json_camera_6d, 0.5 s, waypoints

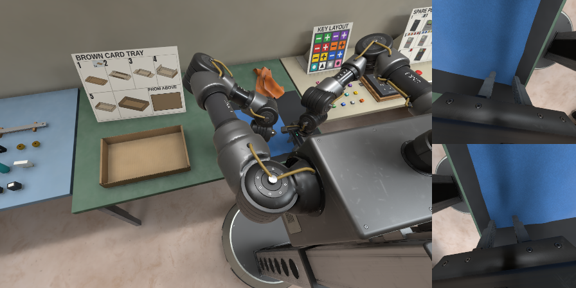R 352 4 936, -4 48 87, -29 -84 45, 36. L 146 55 897, -5 49 87, 28 85 -46, 36. Base. Camera 1606, 4 -48 -88
{"right": {"position": [0.352, 0.004, 0.936], "rotation": [-0.955, 0.237, -0.179, -0.294, -0.843, 0.450], "gripper": 0.036}, "left": {"position": [0.146, 0.055, 0.897], "rotation": [0.960, -0.220, 0.172, 0.275, 0.846, -0.456], "gripper": 0.036}, "base": [0.000, 0.000, 0.000]}

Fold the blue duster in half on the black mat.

{"right": {"position": [0.352, 0.008, 0.940], "rotation": [-0.955, 0.237, -0.179, -0.294, -0.843, 0.450], "gripper": 0.031}, "left": {"position": [0.144, 0.057, 0.903], "rotation": [0.960, -0.220, 0.171, 0.275, 0.847, -0.456], "gripper": 0.031}, "base": [0.000, 0.000, 0.001]}
